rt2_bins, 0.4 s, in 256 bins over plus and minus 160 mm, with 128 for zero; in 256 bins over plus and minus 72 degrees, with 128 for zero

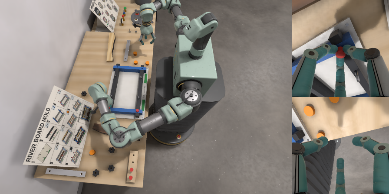R 293 -357 165, 0 0 -100, -72 -70 0, 56, tips 0 -36 146, 31 18 147, -31 18 146. L 514 179 84, 1 2 -100, 100 0 1, 13, tips 0 14 145, 12 -8 145, -13 -8 145. Base. Camera 228 521 1002, 4 -43 -90, -100 -7 -1

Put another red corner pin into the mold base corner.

0 128 128 128 128 128 128 155 128 128 128 128 128 128 128 128 128 128 128 125 128 128 128 208 128 128 128 128 128 128 128 128 128 128 128 128
